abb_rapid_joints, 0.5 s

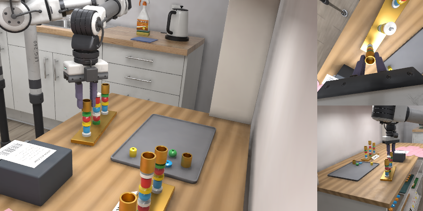R joints -62 102 92 132 83 81 -45, 595 -28 119, 0 1 -100, 41 91 1, 27. Torso joints 641. Base. Camera 1141 -587 436, -45 81 -37, 85 52 9
MoveAbsJ [-61.6,101.8,91.6,132.3,82.5,81.2,-45.5], vmax, fine, tool0;
g_MoveTo 27.1;
Set_torso [641.3];
Set_base [0.0,0.0,0.0];

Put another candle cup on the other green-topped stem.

MoveAbsJ [-61.3,99.1,90.6,131.9,83.6,84.0,13.1], vmax, fine, tool0;
g_MoveTo 17.3;
Set_base [0.1,0.0,0.0];
